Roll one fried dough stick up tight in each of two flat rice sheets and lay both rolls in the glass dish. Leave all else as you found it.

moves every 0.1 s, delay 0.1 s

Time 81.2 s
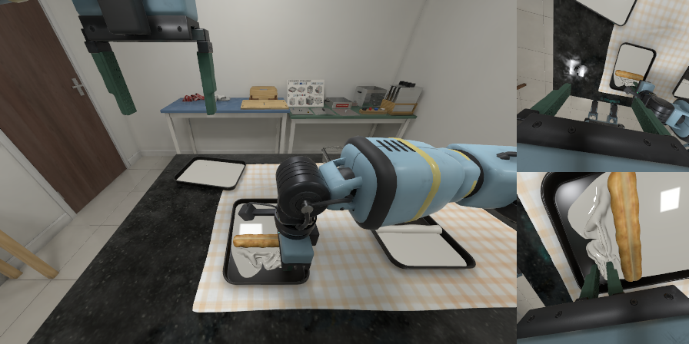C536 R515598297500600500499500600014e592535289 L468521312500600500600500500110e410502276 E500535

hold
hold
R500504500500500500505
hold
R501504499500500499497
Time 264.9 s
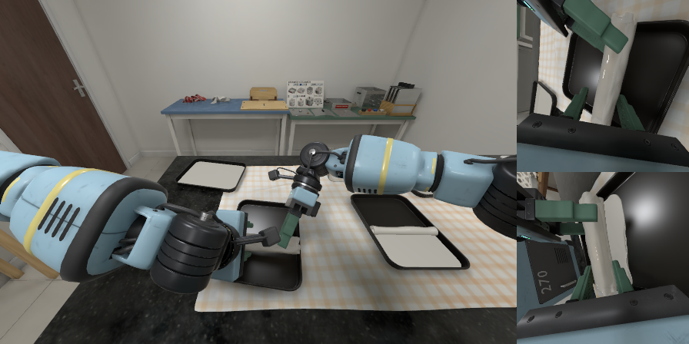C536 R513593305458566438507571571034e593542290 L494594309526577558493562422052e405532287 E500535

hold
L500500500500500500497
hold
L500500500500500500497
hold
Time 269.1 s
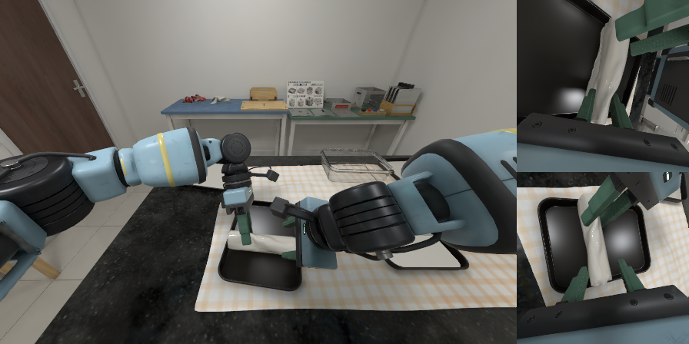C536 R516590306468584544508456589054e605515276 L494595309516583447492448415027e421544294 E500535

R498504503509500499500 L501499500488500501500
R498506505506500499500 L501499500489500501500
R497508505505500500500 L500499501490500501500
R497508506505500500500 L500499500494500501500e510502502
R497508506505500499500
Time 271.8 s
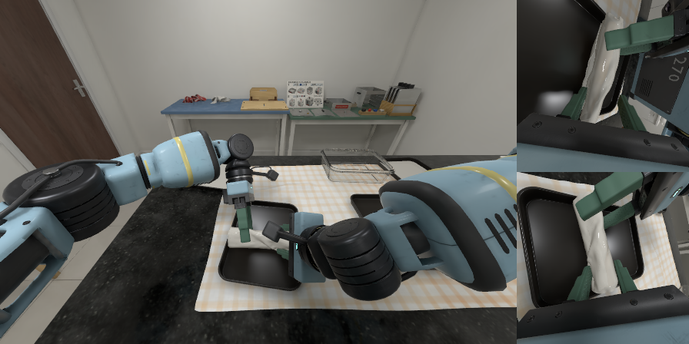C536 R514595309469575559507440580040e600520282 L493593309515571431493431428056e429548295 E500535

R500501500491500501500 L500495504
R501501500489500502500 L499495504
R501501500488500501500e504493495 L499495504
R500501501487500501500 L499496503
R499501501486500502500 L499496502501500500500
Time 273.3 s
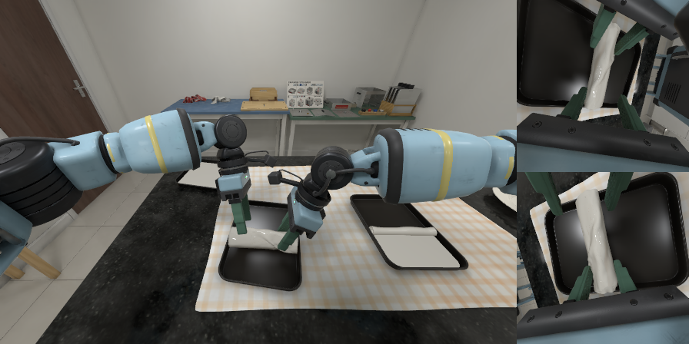C536 R514597310462592489509516598039e602527283 L492587313517589459491460409056e419538293 E500535

R500501501487500501500 L498495502510500498500
R501500501487500501497 L498495502511500498500
R500500501488500501500 L498495501511500499500
R500500501490500501500 L498495501510500499500
R500500500494500501500 L499497501506500499500
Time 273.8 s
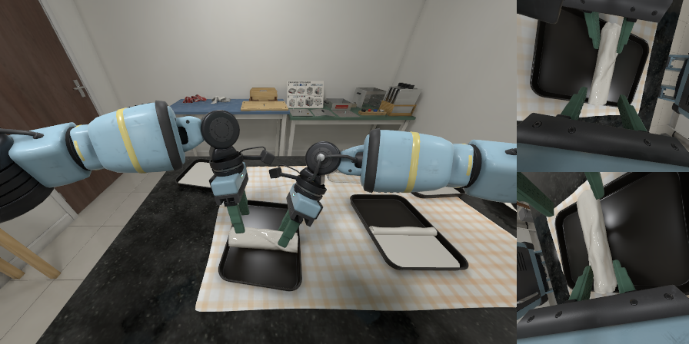C536 R514597311460586467508539592037e599535287 L491585314519596477490479403056e413534290 E500535

R500500500 L500499500502500500500
R500501500500500500497
L500500500
hold
R500500500
hold
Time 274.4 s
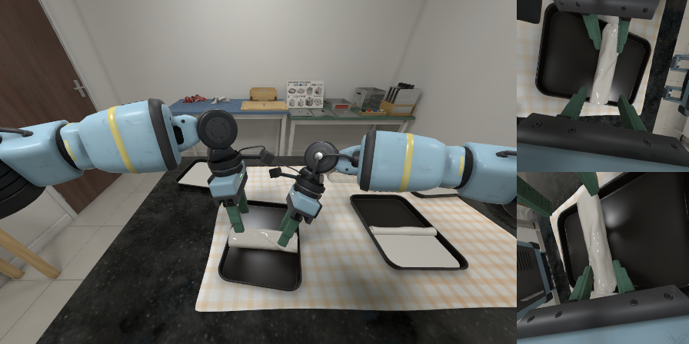C536 R514597311460584464508542590036e598536287 L491584314519596481490483402056e411533290 E500535

hold
R500499498500500500512 L500500500500500500505
R501498497500500500514
R502492501e501493499
R504485505 L500500500500500500497
R505483506 L500500500
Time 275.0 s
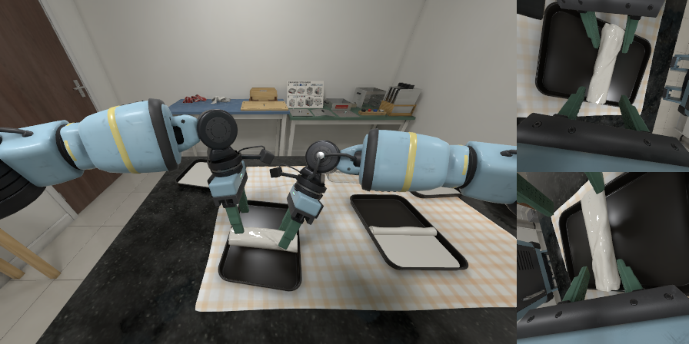C536 R514596310460584464508542590050e598535287 L491585314519596481490483402061e411533290 E500535

R507485505500500499497
R510487504502498498500
R511489502505495497497
R512489501506493496500 L502500499501500501500
R513488500507493495500 L504501499502500502500
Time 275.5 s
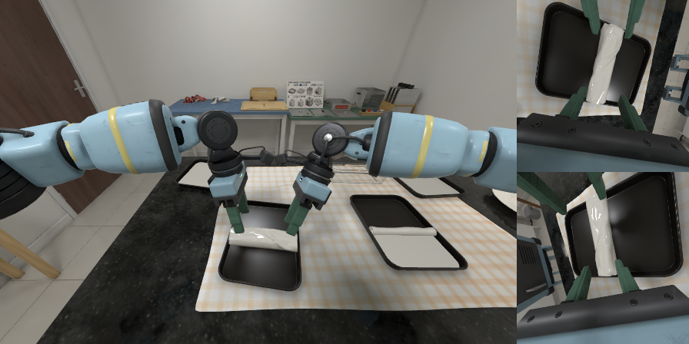C536 R519588313463586466506539592044e600531285 L491585314519596481490482402058e411533290 E500535

R516488500508492494500 L506502499503500502500
R518489499508491494500 L507503499503500503500
R518489498508492494500e505484491 L508503498503500503500
R518489497509492494500 L509502498504500503500e511492501
R518489496509491494500 L509502497504500504500
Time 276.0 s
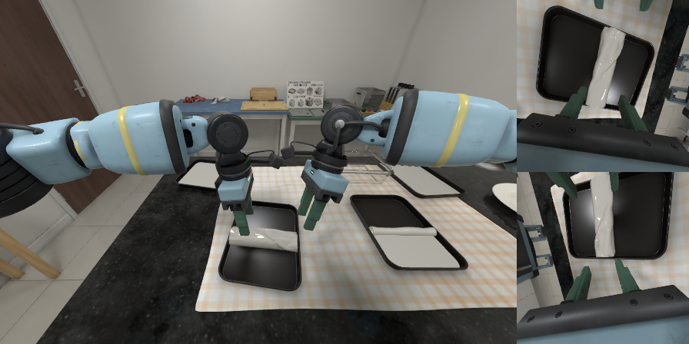C536 R527581312477594475495525597044e602523281 L494585314515598486491487401058e415531290 E500535

R518490495509491494500 L510501497504501504500
R519493493508492494500 L510503497504501504500
R519494493507492494500 L510501498504500504500
R517495491506493495500 L509500498504500504500
R516496491506494495500 L508501499504500504500
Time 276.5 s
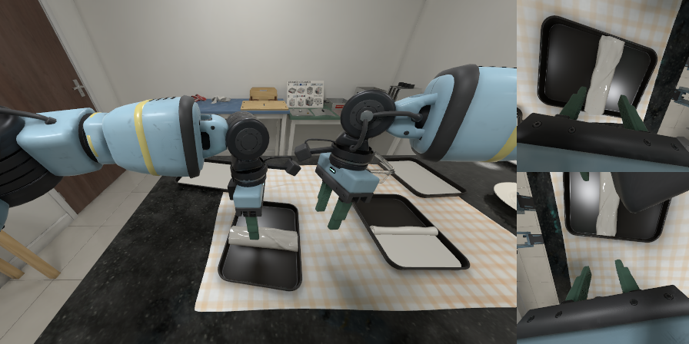C536 R538576309490599488481510598044e608517275 L499586312507599493491494401058e422527291 E500535

R515497491506494496500 L507502498504500503500
R513498490505495496500 L506502498503500503500
R513499489504495496500 L506501499502500503500
R512499490504496497500e510495489 L505500499502500502500
R508500494
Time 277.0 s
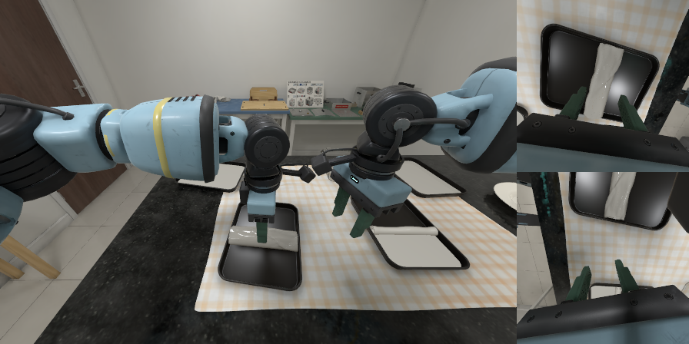C536 R546574304499600498471502596044e614515269 L503586311501600499491499400058e428525291 E500535

R502500498501499499500
hold
hold
L500503501
L500507501
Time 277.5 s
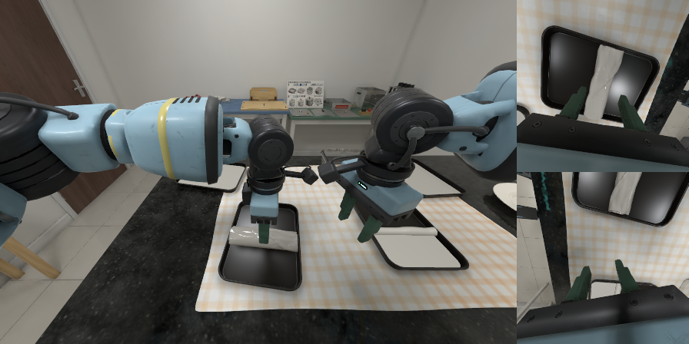C536 R548575303501600500469500595044e615514268 L503587311500600500491500400058e429524291 E500535

L499509502
L499510503
L499512503
L499514502
L499514501501500501500
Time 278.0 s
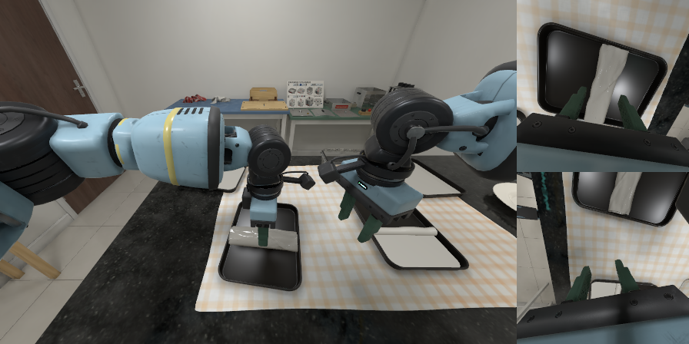C536 R548575303501600500469500595044e615514268 L503592312500600500491500400058e429527292 E500535

L500513500
L500511499500500500500
L500510500e501501500
L500508500
L500506500
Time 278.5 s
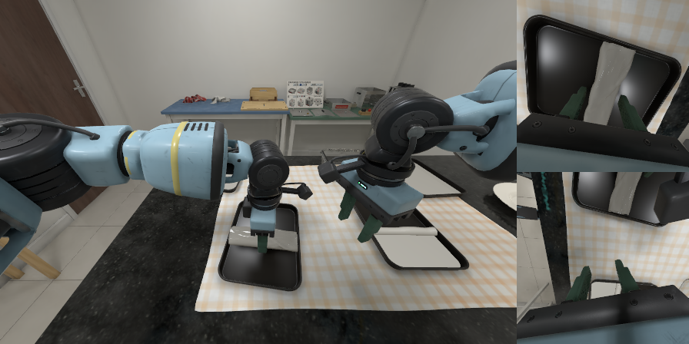C536 R547574302501600500469500595044e615514268 L503598312500600500491500400058e430530293 E500535

L500503500
hold
hold
hold
L500500500500500500497
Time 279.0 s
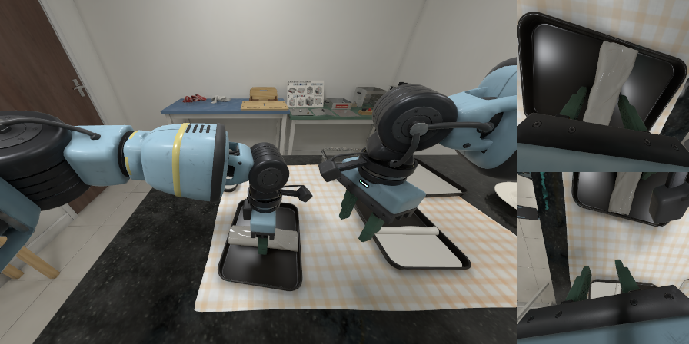C536 R548574302501600500469500595044e615514267 L503599312500600501491501400058e430530293 E500535

L500500500500500500508
L500500500500500500497
hold
hold
L500500500500500500497
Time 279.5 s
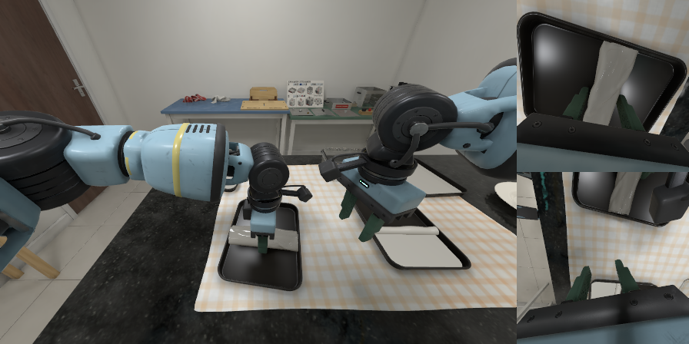C536 R548574302501600500469500595044e615514267 L503599312500600501491501400052e430530293 E500535

hold
L500500500500500500497
hold
L500500500500500500497
hold
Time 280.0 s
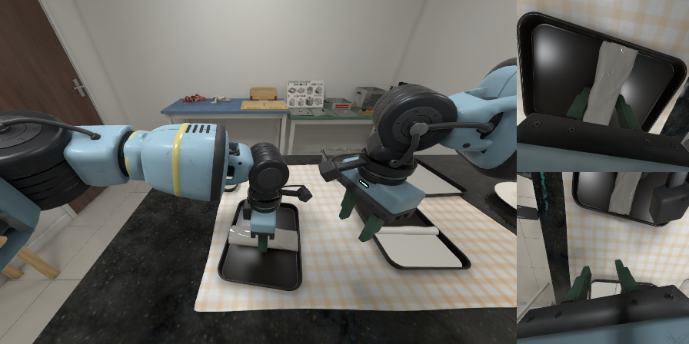C536 R548574302501600500469500595044e615514267 L503599312500600501491501400043e430530293 E500535

L500500500500500500497
hold
L500500500500500500497
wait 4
L500496500
L500491500
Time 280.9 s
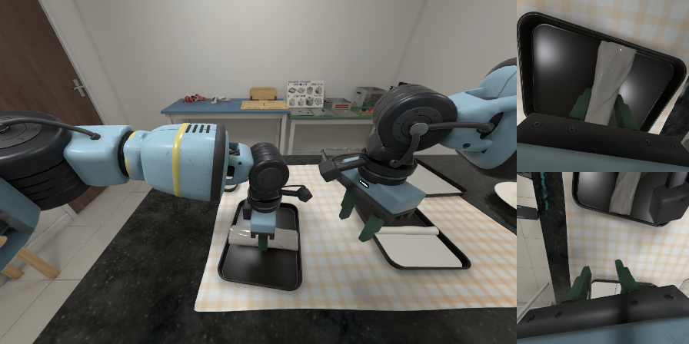C536 R548574302501600500469500595044e615514267 L503599312500600501491500400040e430530293 E500535

L500488501
L500486501
L501484501
L501482501
L500481501500501500500
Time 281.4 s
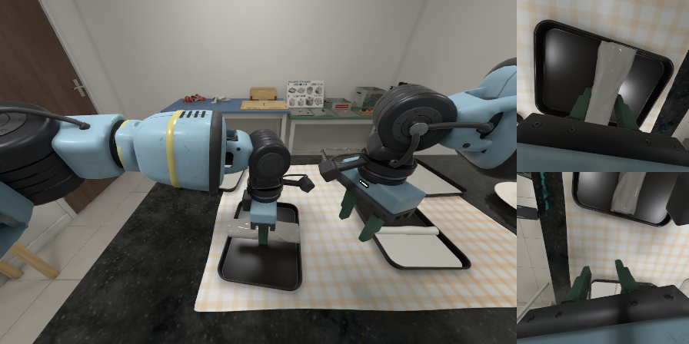C536 R548574302501600500469500595044e615514267 L503592312500600501491501400040e429527292 E500535

L498480501
L496480502
L495481503e496490497
L494483502
L494484502
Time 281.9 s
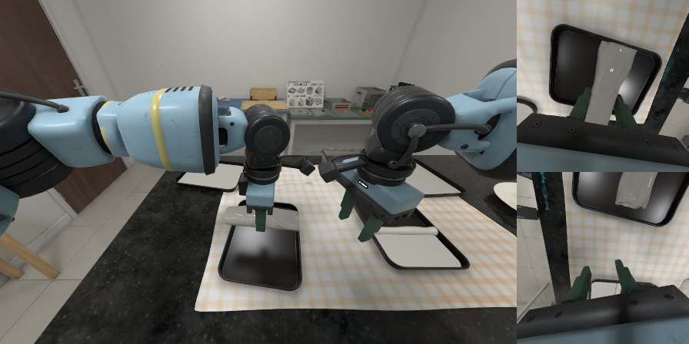C536 R547575303501600500469500595044e615515268 L501582314500600501490501400040e428524291 E500535

L494486502499500500500
L494485503
L494488503
L495491503
L497494502
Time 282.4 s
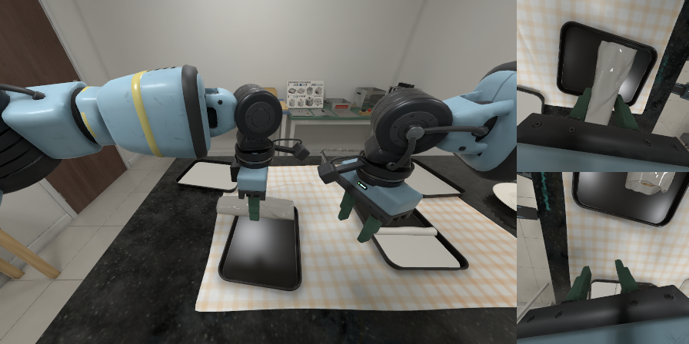C536 R547575303501600500469500595044e615515268 L498575315500600500490500400040e426521290 E500535

Le499495498
hold
hold
hold
hold
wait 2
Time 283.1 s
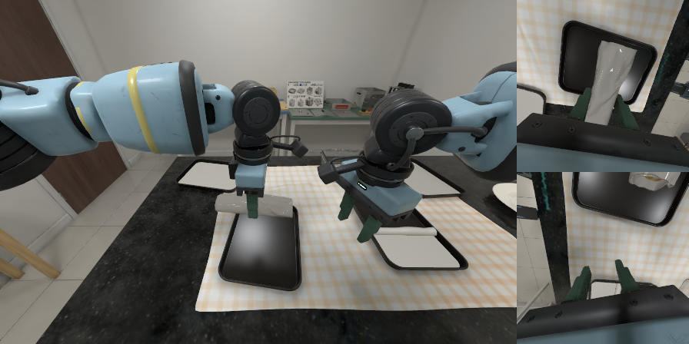C536 R548575303501600500469500595044e615515268 L497575316500600500490500400040e425519289 E500535

B500498500
B500496499
R501500500 B501495499
B501494498
B501493498
B501492498
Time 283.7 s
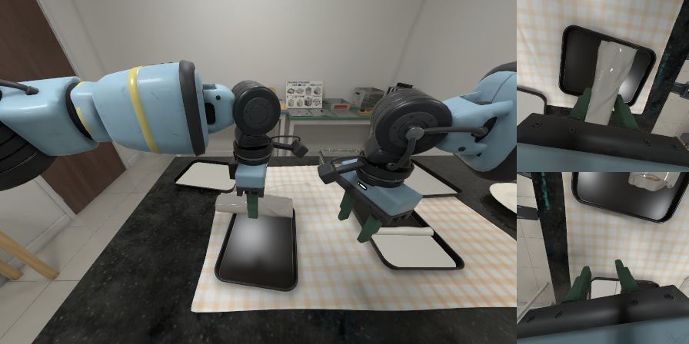C536 R548575303501600500469500595044e615515268 L498575316500600500490500400040e425519289 E500535

B501491498
B501491498
B501491498
B502490497
B502489497
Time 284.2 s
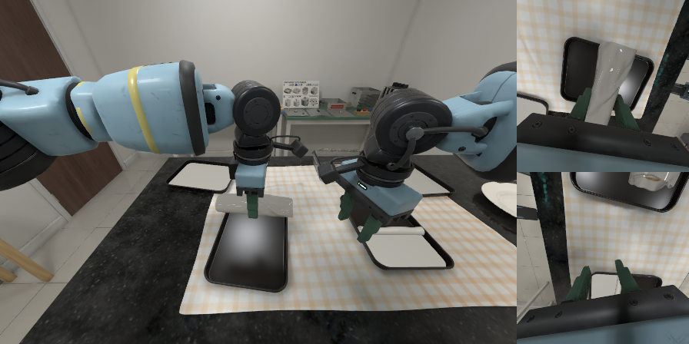C536 R548575303501600500469500595044e615515268 L497575316500600500490500400040e425519289 E500535

B501490498
B501490498
B501491498
B501491498
L500500500 B501492498
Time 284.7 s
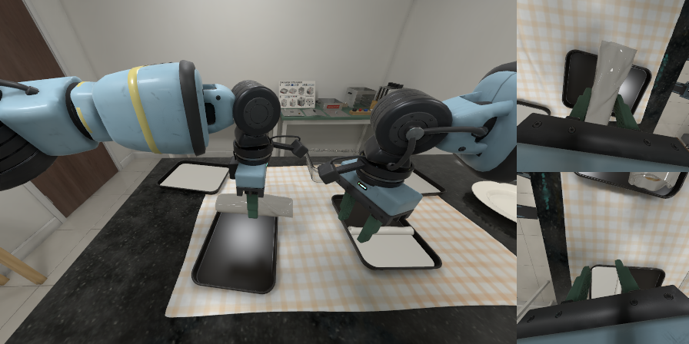C536 R548575303501600500469500595044e615515268 L498575316500600500490500400040e425519289 E500535

B501493498
B501494498
B501495499
B501496499
hold
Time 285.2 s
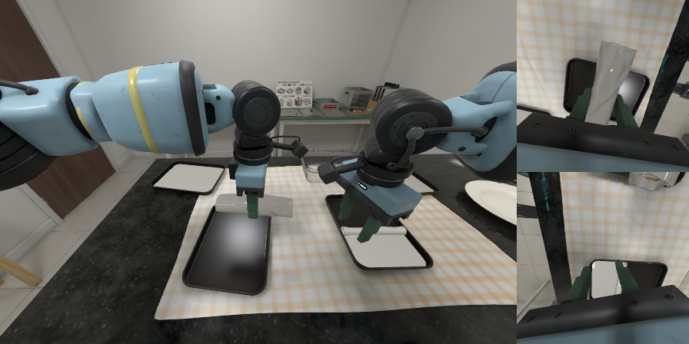C536 R548575303501600500469500595044e615515268 L497575316500600500490500400040e425519289 E500535

hold
B500499500
B500496499
B501494498
B501492498
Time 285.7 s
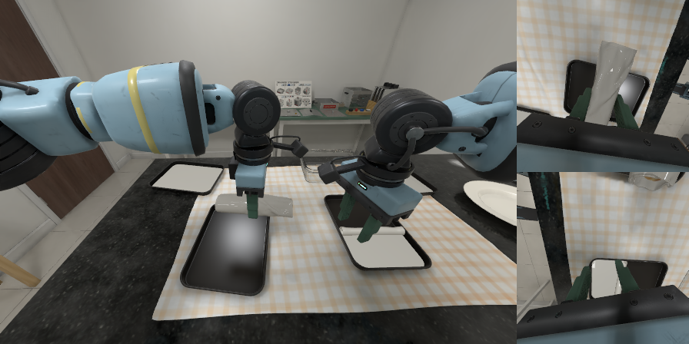C536 R548575303501600500469500595044e616515268 L498575316500600500490500400040e426519289 E500535

B501491498
B501491498
B501492498
B501493498
B501495499
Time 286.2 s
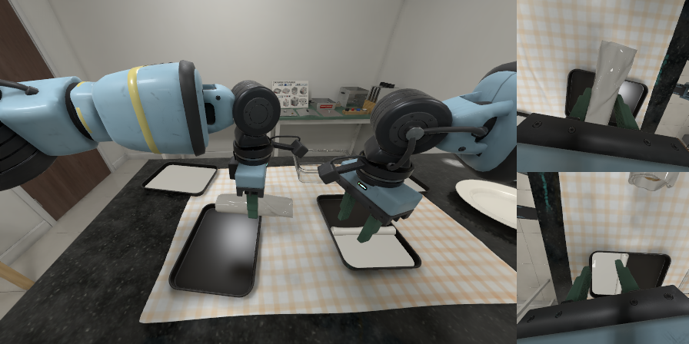C536 R548575303501600500469500595044e615515268 L497575316500600500490500400040e425519289 E500535

hold
hold
B499504501
B499510503
B499510503
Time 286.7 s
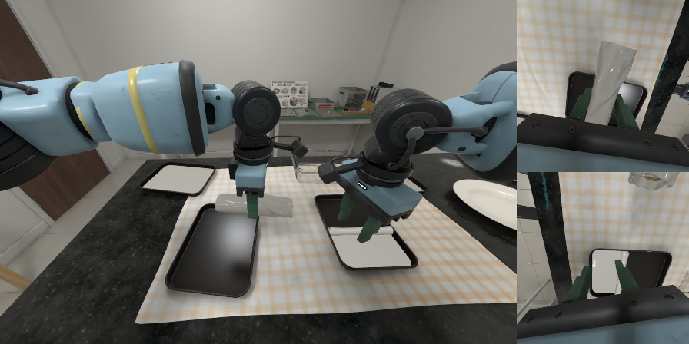C536 R547575303501600500469500595044e615515268 L497575315500600500490500400040e425519289 E500535

hold
hold
hold
hold
hold
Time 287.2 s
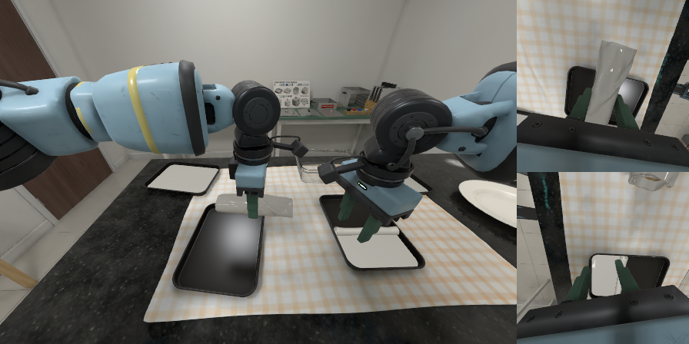C536 R547575303501600500469500595044e615515268 L497575315500600500490500400040e425519289 E500535

hold
hold
hold
hold
hold
